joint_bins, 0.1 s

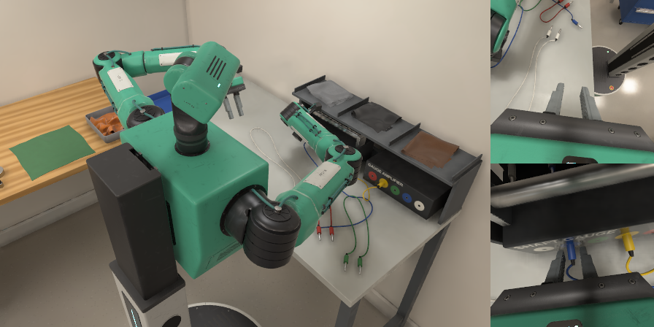R joints 78 -13 -95 55 46 -72 80, 719 195 892, 59 -1 -81, -3 -100 -1, 26. L joints 100 82 -95 119 126 -78 -65, 435 318 1071, -11 -58 -81, -99 17 1, 29. Torso joints 642. Base. Camera -351 -667 1891, 49 59 -64, 76 -64 0

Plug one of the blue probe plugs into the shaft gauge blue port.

128 128 128 128 128 128 128 59 128 128 128 128 128 128 128 67 128 128 128 128
